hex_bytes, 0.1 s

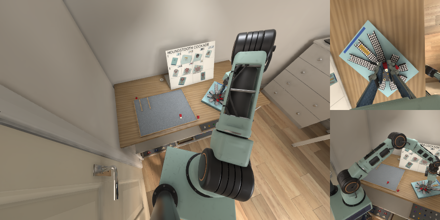R 445 668 552, 3 100 4, 40 2 -92, 15. Base. Camera 730, 0 86 52, 100 0 0

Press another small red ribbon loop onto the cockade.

8008008007FD7F7800C7E800800800
